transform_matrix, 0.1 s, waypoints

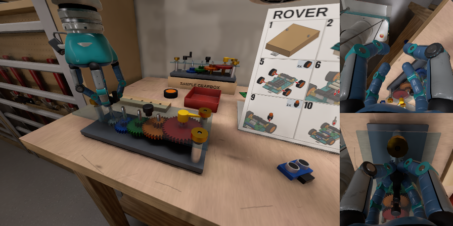R 433 109 84, -2 -1 -100, 33 -94 0, 11, tips 0 -9 122, 11 0 122, 0 15 122, -14 0 122. L 289 242 178, 0 0 -100, 60 80 0, 31, tips 0 22 123, 22 0 123, 0 -22 123, -22 0 123. Base. Head -6 31. Camera 167 -9 200, 85 -9 -52, -10 -99 0
right matrix: 0.943 0.333 -0.016 0.433 0.332 -0.943 -0.010 0.109 -0.019 0.004 -1.000 0.084; gripper: 0.011; thumb: 0.000 -0.009 0.122; index: 0.011 0.000 0.122; middle: 0.000 0.015 0.122; ring: -0.014 0.000 0.122
left matrix: -0.798 0.602 0.000 0.289 0.602 0.798 0.002 0.242 0.001 0.001 -1.000 0.178; gripper: 0.031; thumb: 0.000 0.022 0.123; index: 0.022 0.000 0.123; middle: 0.000 -0.022 0.123; ring: -0.022 0.000 0.123
base: 0.000 0.000 0.000
head: -0.105 0.540

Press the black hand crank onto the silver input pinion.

right matrix: 0.943 0.334 -0.009 0.433 0.334 -0.943 -0.005 0.108 -0.010 0.002 -1.000 0.083; gripper: 0.000; thumb: -0.001 0.007 0.111; index: -0.009 0.008 0.110; middle: -0.004 -0.020 0.093; ring: 0.019 0.009 0.097
left matrix: -0.802 0.597 -0.005 0.288 0.597 0.802 -0.002 0.242 0.003 -0.005 -1.000 0.179; index: 0.022 0.000 0.122; middle: 0.000 -0.023 0.123
base: -0.001 0.000 0.001
head: -0.099 0.541
